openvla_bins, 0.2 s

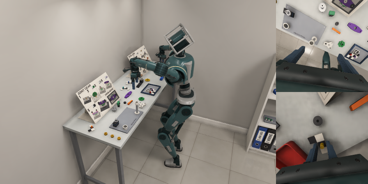R 314 -383 2659, 3 85 52, -67 -37 65, 29. L -23 -63 1691, 2 85 52, 21 -52 83, 110. Base. Camera 1096, -3 -85 -52

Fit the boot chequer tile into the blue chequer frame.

128 128 128 128 128 128 3 128 128 128 128 128 128 255 128 128 128
